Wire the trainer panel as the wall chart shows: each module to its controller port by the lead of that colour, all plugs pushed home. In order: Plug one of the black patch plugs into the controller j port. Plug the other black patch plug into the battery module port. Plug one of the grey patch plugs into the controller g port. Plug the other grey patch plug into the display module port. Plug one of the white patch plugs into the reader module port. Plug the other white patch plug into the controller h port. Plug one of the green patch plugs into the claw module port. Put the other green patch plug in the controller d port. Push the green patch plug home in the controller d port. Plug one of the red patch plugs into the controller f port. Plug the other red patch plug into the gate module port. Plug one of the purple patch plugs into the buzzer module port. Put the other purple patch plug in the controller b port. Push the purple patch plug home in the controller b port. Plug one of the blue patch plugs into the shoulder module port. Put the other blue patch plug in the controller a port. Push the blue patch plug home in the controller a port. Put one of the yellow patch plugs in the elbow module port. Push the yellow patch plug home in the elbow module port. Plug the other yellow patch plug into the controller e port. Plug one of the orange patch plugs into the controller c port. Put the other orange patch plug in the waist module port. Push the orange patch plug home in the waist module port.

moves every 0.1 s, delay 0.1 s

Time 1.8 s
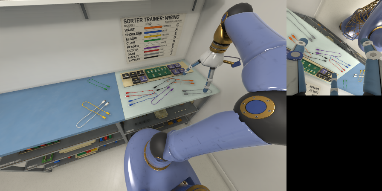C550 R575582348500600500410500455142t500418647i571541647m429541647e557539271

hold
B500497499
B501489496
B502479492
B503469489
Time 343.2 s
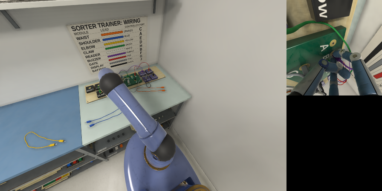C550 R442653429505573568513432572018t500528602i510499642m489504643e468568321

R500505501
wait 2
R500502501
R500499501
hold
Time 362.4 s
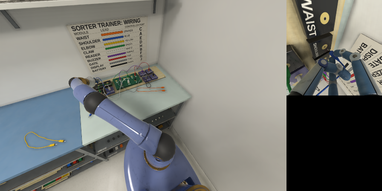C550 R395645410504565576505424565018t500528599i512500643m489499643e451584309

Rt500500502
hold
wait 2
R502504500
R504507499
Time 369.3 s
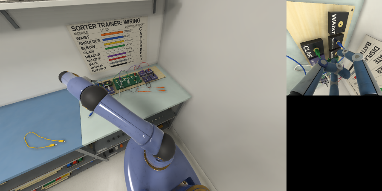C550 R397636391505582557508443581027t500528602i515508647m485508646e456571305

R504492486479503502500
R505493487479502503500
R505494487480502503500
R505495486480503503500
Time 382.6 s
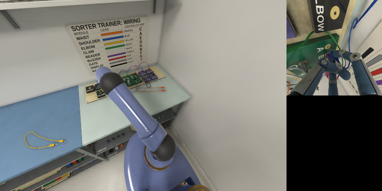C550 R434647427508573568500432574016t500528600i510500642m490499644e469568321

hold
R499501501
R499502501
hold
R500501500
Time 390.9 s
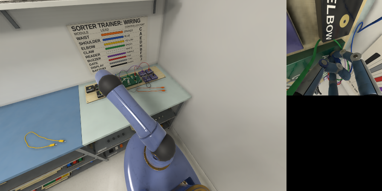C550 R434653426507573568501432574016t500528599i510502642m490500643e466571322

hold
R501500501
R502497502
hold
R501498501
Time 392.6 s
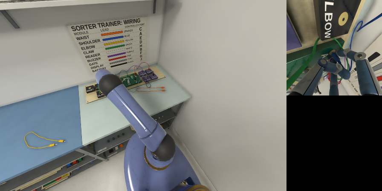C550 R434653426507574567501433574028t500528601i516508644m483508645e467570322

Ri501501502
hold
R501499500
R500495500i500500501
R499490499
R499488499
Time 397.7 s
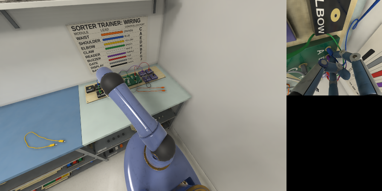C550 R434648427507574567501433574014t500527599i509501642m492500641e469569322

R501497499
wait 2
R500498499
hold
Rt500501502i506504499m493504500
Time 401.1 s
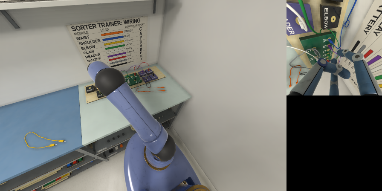C550 R432630412507574567501432574026t500528602i515509647m485508646e473555310

B500501500
B500506500
B500513500
B500520500
B500526500
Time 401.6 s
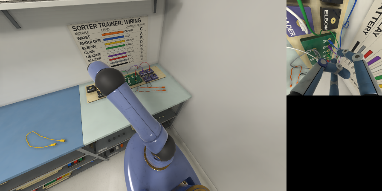C550 R432630412507574567501433574026t500528602i515509647m485508646e473555310

B500532499
B500538499
B500543500
B501547500
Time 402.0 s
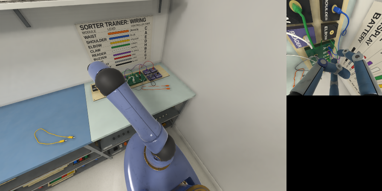C550 R432630412507574567501433574026t500528602i515509647m485508646e473555310

B501550499
B500553499
B500555500
B500555500
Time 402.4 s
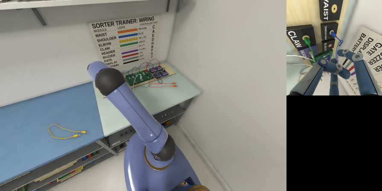C550 R432630412507574567501433574026t500528602i515509647m485508646e473555310

B500555499
B500554499
B501552500
R500500500 B501548500
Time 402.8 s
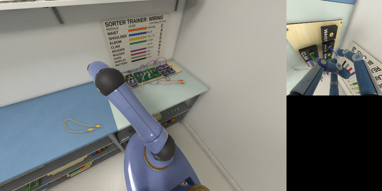C550 R432630413507574567501432574026t500528602i515509647m485508646e473555310

B500544499
B500539499
B500535500
B500529500
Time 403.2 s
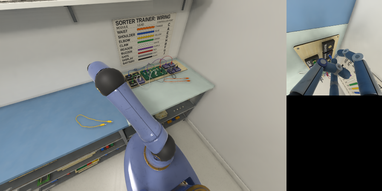C550 R432630413507574567501432574026t500528602i515509647m485508646e473555310

B500522500
B500515500
B500508500
hold
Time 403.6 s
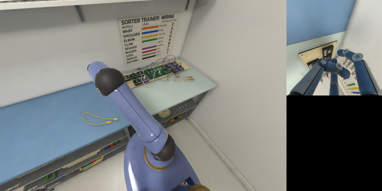C550 R432630412507574567501433574026t500528602i515509647m485508646e473555310

hold
hold
hold
hold
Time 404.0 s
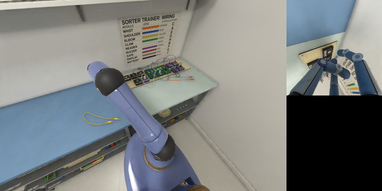C550 R432630412507574567501433574026t500528602i515509647m485508646e473555310

hold
hold
R500500488498498500500
R499500476496495500500
R499499469493491500500
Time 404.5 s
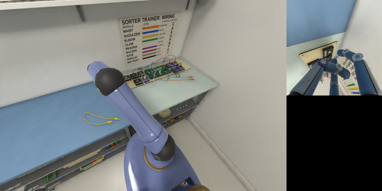C550 R432631411506574567500433575026t500528602i515509647m485508646e474554309

R499499470489488500500
R499500474487487500500
R499500478487486499500
R498501479487486498500
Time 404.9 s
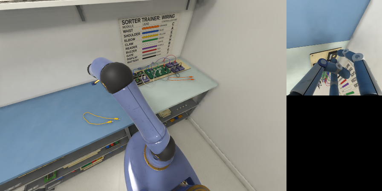C550 R431631398497582557488443582026t500528602i515509647m485508646e482547306

R498501479486486497500
R498500480487485497500
R498500480487485497500
R499500478487486496500
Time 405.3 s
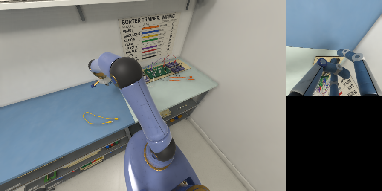C550 R430631389490591540469459586026t500528602i515509647m485508646e489545309

R499500477487486495500
R499501477488486495500
R499502479488486494500
R498502480488486493500
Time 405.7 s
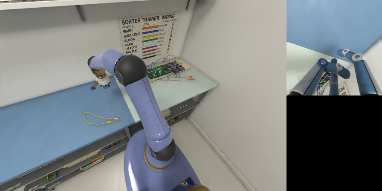C550 R429632379490597522449476583026t500528602i515509647m485508646e491545312

R498503481489486493500
R498504480489486492500
R498504480490486492500
R498503480491486491500
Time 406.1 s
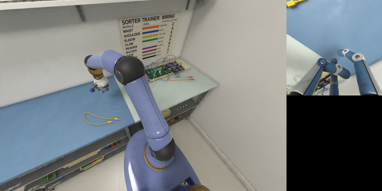C550 R429633370498600505431495573026t500528602i515509647m485508646e489548315

R497503478491486491500
R497503477491486490500
R497503478492486490500
R497503478493486489500
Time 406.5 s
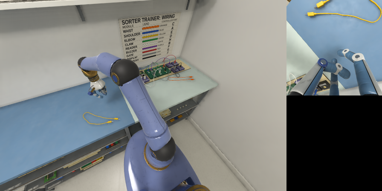C550 R428634361511599493418513556026t500528602i515509647m485508646e485552317

R498504479494487489500
R497504480494487489500
R497504479495486488500
R497504479496486488500
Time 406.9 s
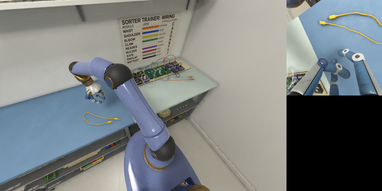C550 R427636351528595488412530537026t500528602i515509647m485508646e478557317

R498505478496486488500
R499505478496486488500
R498504479497486487500
R498505479498486487500
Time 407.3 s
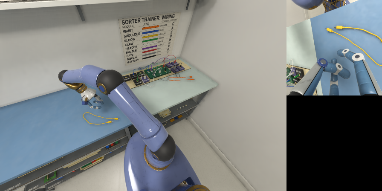C550 R427638342546588491413547517026t500528602i515509647m485508646e470561315

R498507480499486487500
R498507479500487487500
R498508477500487488500
R499513472501486488500
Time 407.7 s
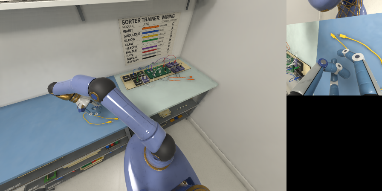C550 R427640334563578501422563499026t500528602i515509647m485508646e462567310

R500519468501487488500
R501522473501491492500
R503521482
R503512492500499499500
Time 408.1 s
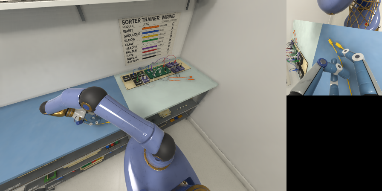C550 R427647322573567514434574487026t500528602i515509647m485508646e455571304

R501504498
hold
R500500500
hold
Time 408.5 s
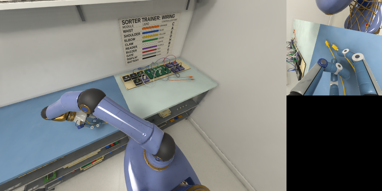C550 R428650320574566514435575487026t500528602i515509647m485508646e454572303

hold
R510505502500499501500
R519510503500497502500
R524513505500496503500
R522514505499496502500
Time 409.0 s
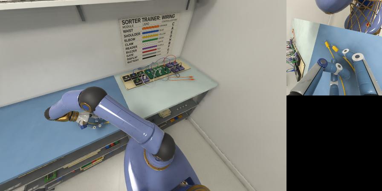C550 R431653321572567516434574486026t500528602i515509647m485508646e456569303

R515513505
R507511503
R502508501
R501506500
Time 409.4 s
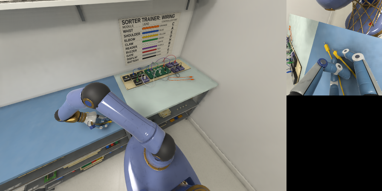C550 R438658323571568518434573483026t500528602i515509647m485508646e459567305

R500503500
Ri499502501m500502501
Ri499504501m500504501
Ri499507501m500506502
Ri491500500m509500500
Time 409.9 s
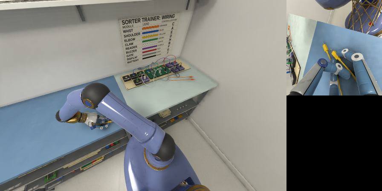C550 R438660323571569518434573483025t500528602i515507646m485507646e459567305

Ri486495492m514495492
Ri488494493m513495492
Ri490497493m511498493
Ri490500495m510501495
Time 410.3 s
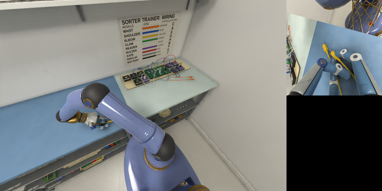C550 R438660323571569518434573483019t500528602i512503645m489504644e459567305

Ri490502496m510501496
Ri490501496
hold
hold
